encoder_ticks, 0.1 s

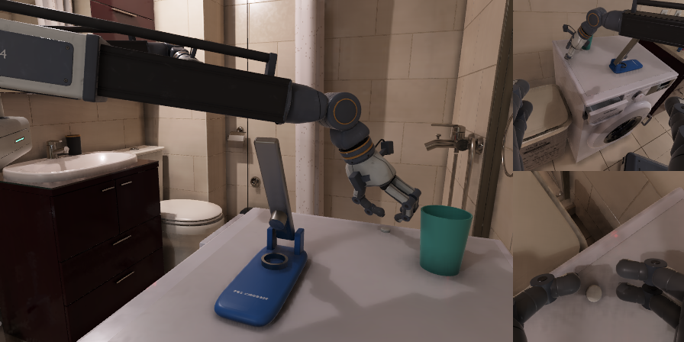R joints 10 81 258 0 -49 65, 842 -302 882, 53 -9 -84, 19 -96 22, 30, tips 0 -24 129, 12 23 130, -12 23 130. L joints 22 96 112 68 -101 10, 591 147 1151, 20 -90 -39, -96 -26 12, 126, tips 0 75 145, 12 -74 147, -12 -74 147. Torso joints 680. Camera 353 -776 1106, 38 90 -21, 92 -39 0
2157,2974,258,2052,1496,2792,30,0,-24,129,12,23,130,-12,23,130,2295,3144,112,2818,899,2160,126,0,75,145,12,-74,147,-12,-74,147,680

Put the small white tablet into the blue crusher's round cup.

2158,2972,256,2053,1498,2791,30,0,-24,129,12,23,130,-12,23,130,2295,3144,112,2818,899,2160,126,0,75,145,12,-74,147,-12,-74,147,680
